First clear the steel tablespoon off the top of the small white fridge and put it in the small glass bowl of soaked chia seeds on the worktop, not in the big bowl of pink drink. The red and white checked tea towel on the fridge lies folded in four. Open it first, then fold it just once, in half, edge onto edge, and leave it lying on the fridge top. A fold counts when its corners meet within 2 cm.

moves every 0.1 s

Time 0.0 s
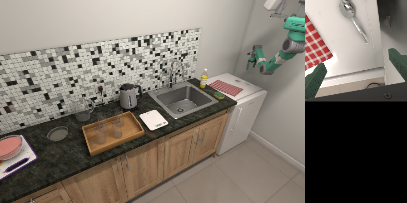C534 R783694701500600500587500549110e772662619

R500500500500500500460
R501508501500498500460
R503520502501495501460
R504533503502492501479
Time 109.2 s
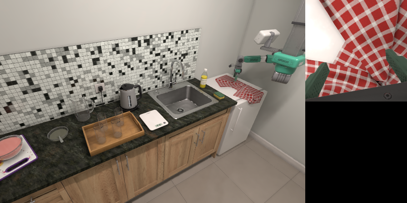C534 R738721688500600500526500597101e815648647

R468493497500482500500
R471494497500483500500
R476494498500486500500
R482495499500490500500
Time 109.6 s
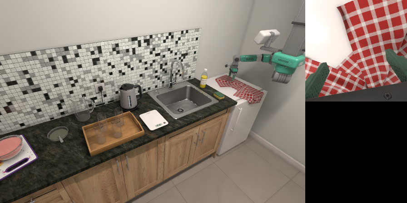C534 R727718687501600500504500600101e806647651

R488497499500493501500
R493499499
R498500499500499500500
hold
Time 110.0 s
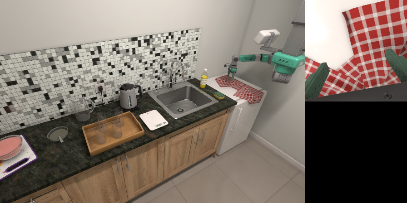C534 R725718687500600500499500600101e804648652

hold
R493511499500499500460e493503504
R485524497500498500460e486511506
R476535496500497500460e479517508
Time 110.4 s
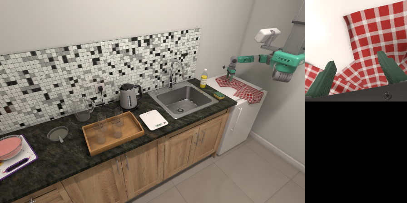C534 R721724686500600500497500600063e801649653

R474541495500497500471e476523507
R475538495e476523506
R480533496501498500500e480520504
R486529497e486517502
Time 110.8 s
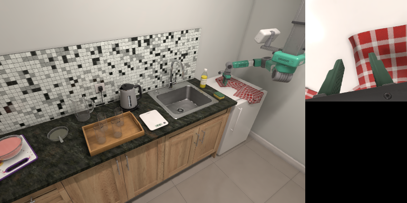C534 R712739684501600500494500600044e791658656

R492524499500499501500e491512501
R497521500
R500517500
R500510499
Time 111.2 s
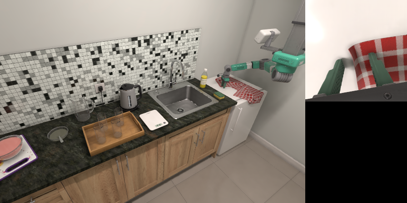C534 R710747684500600500494500600044e789663656

hold
R500502500
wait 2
R500502499
hold
R500501499
hold
R500501499500500500492
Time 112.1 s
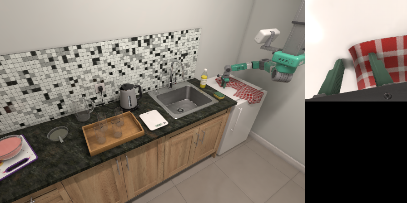C534 R710747684500600500494500600044e789663656

R499501499
R499501500499500500490
R500501502
R500501504500500500493
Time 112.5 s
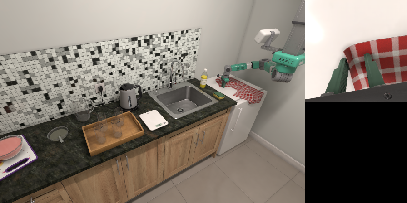C534 R710747684500600500494500600029e789664656

R500501504
R499502504500500499492
R500501505
R500501505500500500494
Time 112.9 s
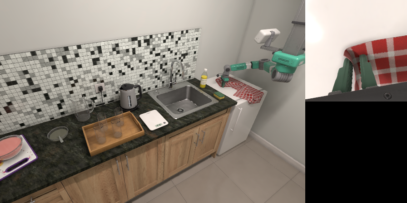C534 R710747686500600500494500600014e787664656

R501502504
R500502505
R501501505
R501501505
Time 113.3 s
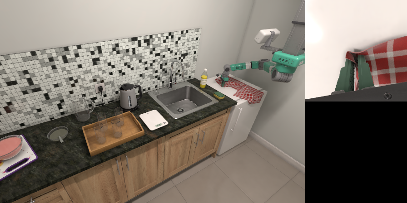C534 R710746688500600500494500600009e787664656

R501502504
R500502504
hold
hold
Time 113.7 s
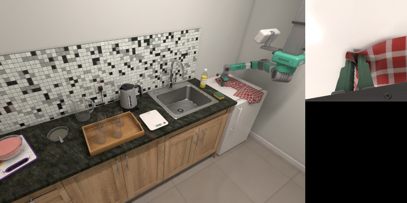C534 R710746689500600500494500600009e787664656

hold
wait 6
R502494502
R503487503499501499500
R503483504499501500495
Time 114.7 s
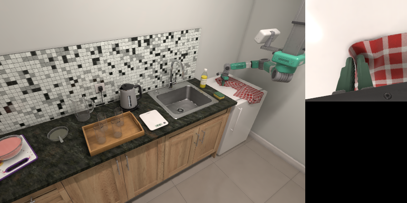C534 R710743690500600500495500600007e787663656

R501485504499501500493
R501490502
hold
hold
